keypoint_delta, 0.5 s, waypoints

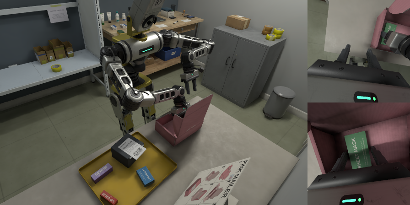R 210 803 814, 24 93 -29, -77 0 -64, 71. L 265 682 985, 24 93 -29, -77 0 -64, 50. Base. Camera 1684, 3 62 78, 100 -4 0

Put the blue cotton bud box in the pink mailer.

R496471504495501498502501504 L500500500500500500500500500 B500500500
